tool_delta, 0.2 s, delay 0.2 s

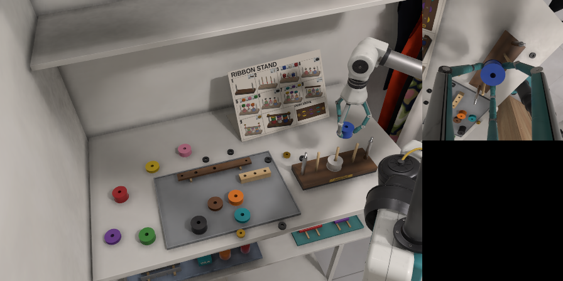R 422 951 996, 0 100 0, 34 0 -94, 49, tips 0 -30 199, 27 16 199, -26 16 199. Base. Camera 1133, -5 70 71, 100 7 0

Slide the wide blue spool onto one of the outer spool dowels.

R507550509500500499485t500514497i482490495m518489495
